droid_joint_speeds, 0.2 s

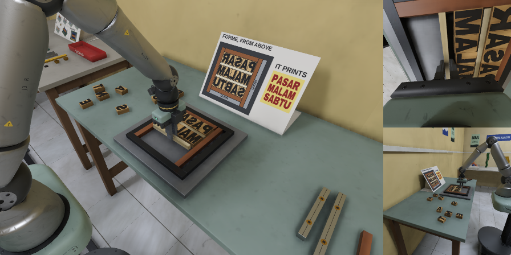R joints 7 26 6 116 -7 37 -86, 490 -27 52, 0 -3 -100, 100 0 0, 11. Torso joints 484. Base. Camera 112 -468 587, 56 51 -66, 67 -74 -1

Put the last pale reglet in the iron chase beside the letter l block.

[0.12, 0.10, 0.07, 0.02, 0.10, -0.11, -0.13, 1.00, 0.000, 0.000, 0.000, 0.00]
